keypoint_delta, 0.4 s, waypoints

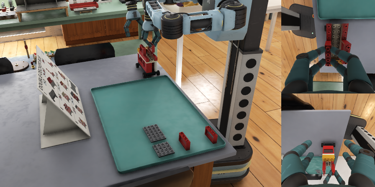R -47 592 1661, 11 94 -33, 95 -1 31, 80, tips 19 -48 131, 19 48 131, -19 48 131, -19 -48 131. L 41 585 1473, 3 100 2, -96 3 -29, 9, tips 18 12 130, 19 -13 130, -19 -12 131, -19 12 131. Base. Camera 1510, -2 52 85, 100 3 0

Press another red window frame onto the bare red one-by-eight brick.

R500500500496500498504500501t500500500i500500500m500500500r500500500 L499503500509500503493500498t500480490i500534478m500536476r500465477 B500500500
